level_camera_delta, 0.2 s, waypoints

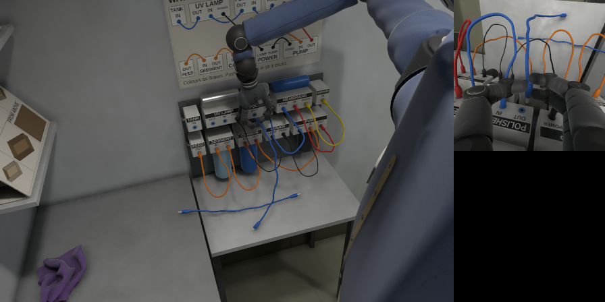R 47 803 1213, 13 99 9, -95 15 -29, 2, tips 0 -14 158, 15 7 161, -15 13 160. Base. Camera 1883, -6 61 79, 100 9 0

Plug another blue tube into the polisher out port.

R505508527502503500498t500512493i500488493m500491495 B500500500
